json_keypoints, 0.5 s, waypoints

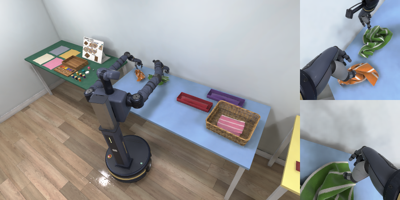R 778 -305 61, 0 1 -100, 77 -64 -1, 27, tips 15 18 124, 15 77 126, 7 43 74, -10 40 66, -21 39 60. L 729 -13 152, -6 -7 -100, -70 71 -1, 18, tips 15 -24 124, 15 -70 125, 6 -43 74, -10 -40 66, -22 -40 59. Base. Camera -950 -735 1336, 68 26 -69, 27 -96 -10
{"right": {"points": [778.7, -305.8, 181.1, 760.0, -290.1, 61.2, 796.2, -320.4, 60.9], "thumb": [15.0, 17.6, 124.3], "index": [15.3, 76.5, 125.8], "middle": [6.7, 43.2, 73.9], "ring": [-10.1, 40.0, 66.0], "little": [-21.0, 38.7, 59.8]}, "left": {"points": [736.0, -4.8, 271.9, 715.5, 1.0, 152.3, 742.4, -26.2, 152.5], "thumb": [14.7, -23.6, 124.2], "index": [15.3, -70.5, 125.3], "middle": [6.4, -43.3, 74.3], "ring": [-9.6, -40.2, 66.3], "little": [-21.7, -39.5, 59.0]}, "base": [0.0, 0.0, 0.000]}

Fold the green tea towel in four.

{"right": {"points": [771.3, -315.3, 178.3, 763.4, -295.4, 58.5, 791.0, -324.2, 58.6], "thumb": [15.0, 21.1, 124.3], "index": [15.3, 72.9, 125.8], "middle": [5.7, 43.2, 73.9], "ring": [-10.1, 41.0, 66.0], "little": [-21.1, 39.1, 59.5]}, "left": {"points": [735.8, -4.5, 272.0, 715.3, 1.4, 152.4, 742.3, -26.0, 152.6], "thumb": [14.7, -23.7, 124.2], "index": [14.9, -71.1, 125.1], "middle": [6.4, -43.4, 74.5], "ring": [-9.6, -40.2, 66.4], "little": [-21.6, -39.5, 59.1]}}
